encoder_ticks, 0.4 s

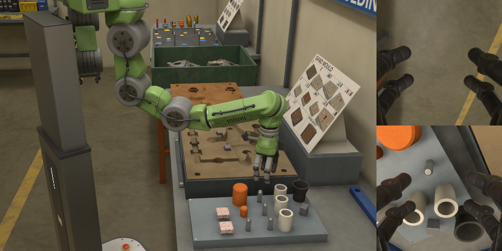R joints 46 1 49 58 128 137 51, 397 -526 141, 0 -1 -100, 86 51 0, 60, tips 19 -38 147, 18 38 146, -18 38 147, -18 -38 146. L joints 72 -25 79 59 61 -149 -29, 201 561 195, 0 0 -100, -95 32 0, 63, tips 18 39 147, 18 -39 147, -18 -39 147, -18 39 147. Torso joints 796. Base. Camera -476 -1365 891, 50 75 -43, 83 -56 0
2572,2060,2605,2705,3501,3611,2629,60,19,-38,147,18,38,146,-18,38,147,-18,-38,146,2864,1765,2944,2725,2743,353,1715,63,18,39,147,18,-39,147,-18,-39,147,-18,39,147,796,0,0,2048

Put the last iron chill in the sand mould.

2575,2070,2596,2697,3508,3605,2630,60,19,-38,147,18,38,146,-18,37,147,-18,-38,146,2861,1755,2950,2731,2744,351,1719,63,18,39,147,18,-40,147,-18,-39,147,-18,39,147,796,36,-55,2048
